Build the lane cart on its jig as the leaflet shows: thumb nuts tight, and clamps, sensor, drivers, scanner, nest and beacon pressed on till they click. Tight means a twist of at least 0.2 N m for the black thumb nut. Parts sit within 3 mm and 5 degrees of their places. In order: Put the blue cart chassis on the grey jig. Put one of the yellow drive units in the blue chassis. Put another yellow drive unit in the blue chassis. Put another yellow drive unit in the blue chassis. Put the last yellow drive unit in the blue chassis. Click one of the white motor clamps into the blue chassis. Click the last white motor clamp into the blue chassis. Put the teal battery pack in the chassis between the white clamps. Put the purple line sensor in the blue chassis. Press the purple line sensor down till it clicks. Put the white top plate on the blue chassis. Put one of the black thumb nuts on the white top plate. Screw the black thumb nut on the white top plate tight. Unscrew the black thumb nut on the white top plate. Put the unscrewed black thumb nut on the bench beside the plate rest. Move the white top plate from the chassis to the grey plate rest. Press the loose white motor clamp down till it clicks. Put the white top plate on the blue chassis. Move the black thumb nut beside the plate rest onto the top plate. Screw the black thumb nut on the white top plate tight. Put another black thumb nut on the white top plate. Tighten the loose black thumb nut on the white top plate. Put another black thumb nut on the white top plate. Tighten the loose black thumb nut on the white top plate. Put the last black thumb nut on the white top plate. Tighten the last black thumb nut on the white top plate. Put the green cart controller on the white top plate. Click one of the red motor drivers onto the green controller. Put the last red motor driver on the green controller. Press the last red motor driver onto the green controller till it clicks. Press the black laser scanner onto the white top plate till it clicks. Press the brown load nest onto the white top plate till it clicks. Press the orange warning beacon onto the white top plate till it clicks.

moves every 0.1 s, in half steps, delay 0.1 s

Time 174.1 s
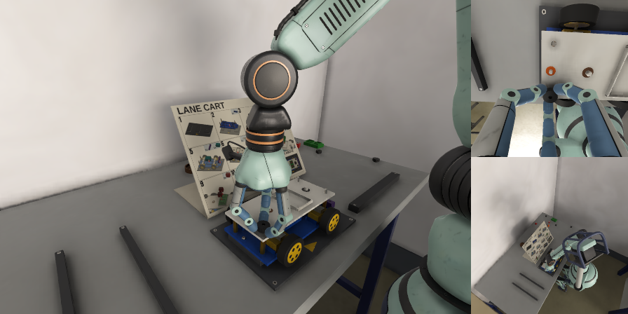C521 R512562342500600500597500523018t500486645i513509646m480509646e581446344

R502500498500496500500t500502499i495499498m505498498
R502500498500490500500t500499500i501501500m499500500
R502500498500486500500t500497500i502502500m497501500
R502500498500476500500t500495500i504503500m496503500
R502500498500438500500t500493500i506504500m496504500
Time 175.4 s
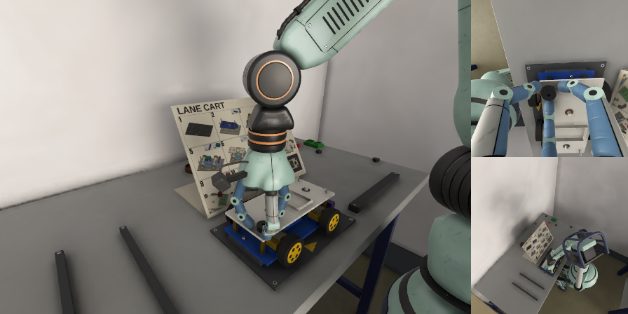C521 R513562342500600500476500597032t500476646i521512646m479512646e581446344

R502500502498382500500
R500500502498380500500
R500500502500382500500
R500500502500382500500
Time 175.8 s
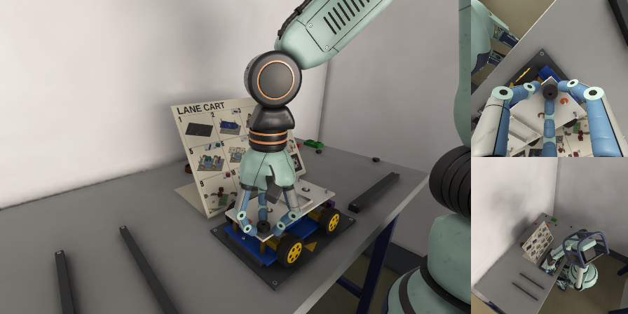C521 R514562342500600500409500542032t500476646i521512646m479512646e582446344

R500500502500384500500
R500500502500382500500
R500500502500382500500
R498500502498384500500
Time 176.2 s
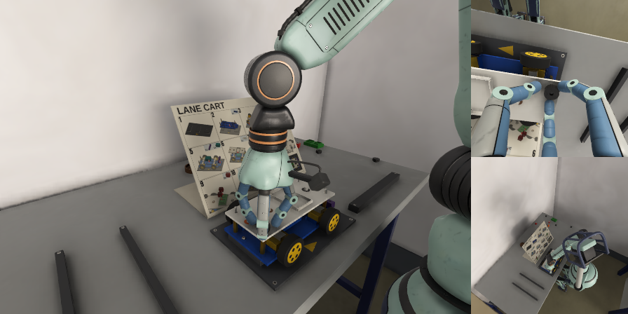C521 R514562342500600500411500455032t500476646i521512646m479512646e582446344

R498500502498382500500
R498500500500384500500
R498500500500382500500
R498500500500382500500t500500501
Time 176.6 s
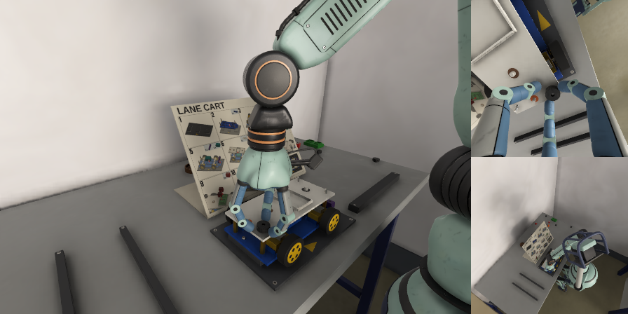C521 R513562343500600500478500402032t500476646i521512646m479512646e581446344

R498500500500380500500
R498500498500382500500
R500500498500384500500
R500500498500380500500
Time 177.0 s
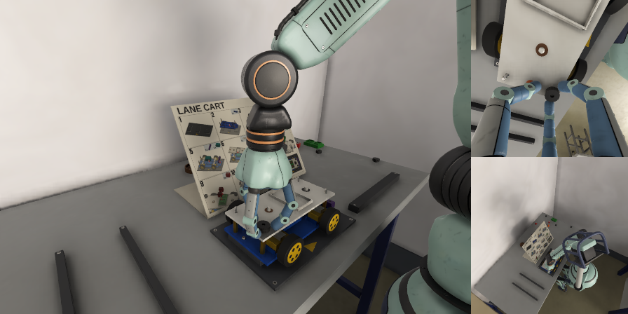C521 R513562342501600500562500421032t500476647i521512646m479512646e581446344

R500500498498392500500
R500500500498432500500
hold
hold
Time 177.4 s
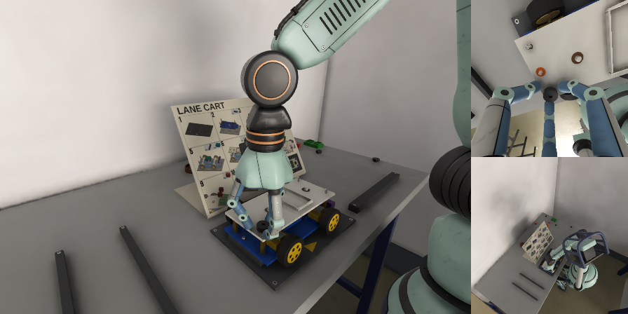C521 R513562342501600500599499484032t500476647i521512646m479512646e581446344

R500500500500500500500
hold
Rt500506500i496498500m504498500
R500500500500504500500
R500500500500508500500t500506500i496498500m504498500
R500500500500510500500t500506500i496498500m500501500
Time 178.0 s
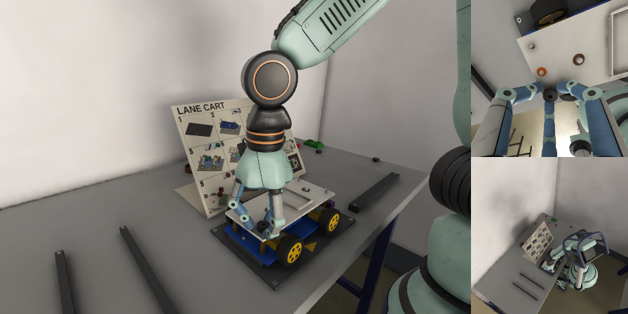C521 R513562342501600500599499484027t500480647i519511646m480511647e581446344

R500500500500510500500t500506499i496498500
R500500502500512500500t500501499i496498500m499500499
R500500500500524500500t500503498i497498498m505496498
R500500500502560500500t500508496i492495495m511493495
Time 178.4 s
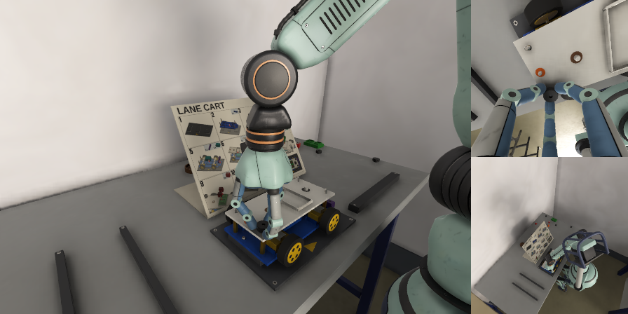C521 R513562342501600500597499476022t500485647i516509647m480512647e581446344

R500500502502596500500t500510496i489494494m514491494
R502500502500612500500t500510496i487495494
R502500502500616500500t500510496i485495493m514490493
R500500500502618500500t500511495i483494492m515489492
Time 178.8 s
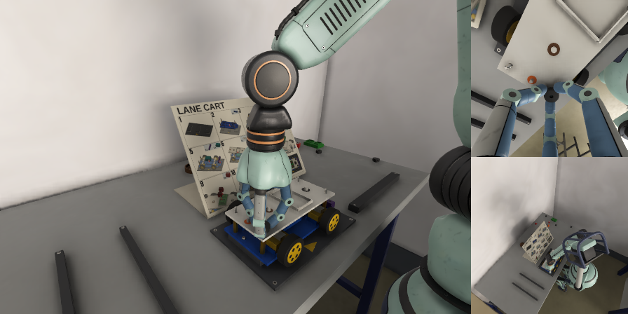C521 R513562343501600500565499424018t500487646i516507646m483512646e581446344

R500500500502618500500i482494490m516488491
R500500500500618500500
R502500500500618500500i482494491
R500500500500616500500
